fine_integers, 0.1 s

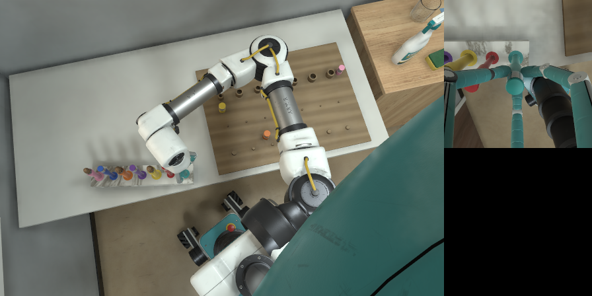R 341 -29 148, 2 -2 -100, -92 -40 -1, 15, tips 0 -17 198, 10 5 199, -12 5 199. Base. Camera 91 1 1212, 20 -16 -97, -62 -79 0
34120,-2866,14752,26205,-17154,489,1515,0,-1749,19836,1030,460,19877,-1199,541,19852,0,0,0

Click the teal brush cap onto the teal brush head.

34136,-2900,15258,26204,-17156,496,54,0,-369,19407,-89,-655,19341,-94,-421,19377,14,-16,2
